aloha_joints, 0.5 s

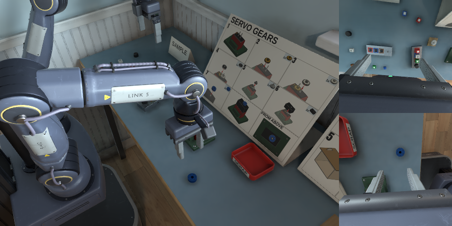R joints 18 4 1 95 -20 76 -102, 377 -392 92, -1 -1 -100, -100 1 1, 52. L joints -32 39 -2 48 -16 103 27, 512 47 208, 0 0 -100, 0 -100 0, 110. Torso joints 285. Base. Camera 128 -775 662, 33 64 -69, 85 -53 -8
[-0.553, 0.677, -0.043, 0.834, -0.284, 1.800, 0.476, 1.00, 0.306, 0.065, 0.017, 1.656, -0.354, 1.333, -1.778, 0.47, 0.285, 0.000, 0.000, 0.000]

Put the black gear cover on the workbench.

[-0.553, 0.677, -0.043, 0.834, -0.284, 1.800, 0.476, 1.00, 0.154, 0.164, 0.124, 1.497, -0.375, 1.480, -1.555, 0.47, 0.285, 0.000, 0.000, 0.000]
